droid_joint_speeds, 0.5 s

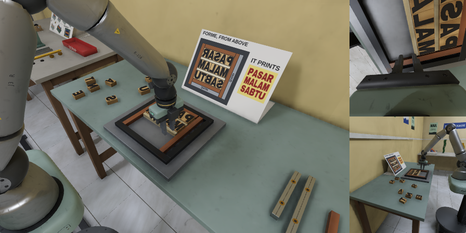R joints 15 24 3 117 -2 38 -91, 481 -96 72, 3 0 -100, 99 -16 3, 25. Torso joints 485. Base. Camera 112 -468 587, 56 51 -66, 67 -74 -1

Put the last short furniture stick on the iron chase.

[0.35, 0.10, -0.13, -0.17, 0.14, -0.02, -0.04, 0.74, 0.000, 0.000, 0.000, 0.000]
